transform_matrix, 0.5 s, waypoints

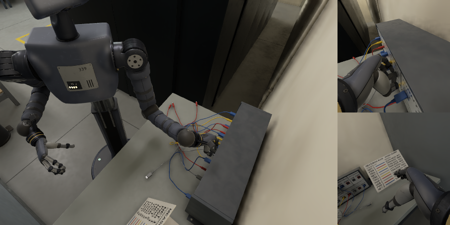R 316 -115 242, 22 86 -46, 97 -14 20, 96, tips 15 -12 123, 21 106 124, 4 106 125, -13 107 122, -28 104 102. L 391 541 175, 36 35 -86, 65 -75 -3, 5, tips 16 -33 106, 18 -62 109, 7 -45 63, -10 -43 56, -22 -42 51. Base. Camera 749 210 979, -62 16 -77, 22 98 3
right matrix: -0.105 0.971 0.217 0.316 0.490 -0.139 0.861 -0.115 0.865 0.196 -0.461 0.242; gripper: 0.096; thumb: 0.015 -0.012 0.123; index: 0.021 0.106 0.124; middle: 0.004 0.106 0.125; ring: -0.013 0.107 0.122; little: -0.028 0.104 0.102
left matrix: 0.663 0.655 0.362 0.391 0.553 -0.755 0.353 0.541 0.505 -0.034 -0.863 0.175; gripper: 0.005; thumb: 0.016 -0.033 0.106; index: 0.018 -0.062 0.109; middle: 0.007 -0.045 0.063; ring: -0.010 -0.043 0.056; little: -0.022 -0.042 0.051
base: 0.000 0.000 0.000

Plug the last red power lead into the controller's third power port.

right matrix: -0.106 0.970 0.217 0.315 0.489 -0.140 0.861 -0.116 0.866 0.197 -0.460 0.242
left matrix: 0.664 0.654 0.362 0.389 0.552 -0.756 0.353 0.539 0.504 -0.035 -0.863 0.175; gripper: 0.015; thumb: 0.016 -0.026 0.107; index: 0.017 -0.068 0.109; middle: 0.007 -0.044 0.069; ring: -0.010 -0.042 0.061; little: -0.022 -0.040 0.056
base: 0.000 0.000 0.001
